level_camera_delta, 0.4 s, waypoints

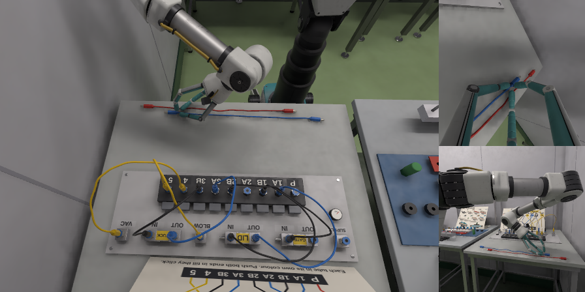R -131 632 431, -72 69 3, -31 -36 88, 12, tips 0 -12 200, 11 6 199, -11 6 199. Base. Camera 654, -1 90 43, 100 1 0

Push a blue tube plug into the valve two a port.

R500507500501499500501t500500500i500500500m499500500 B500500500
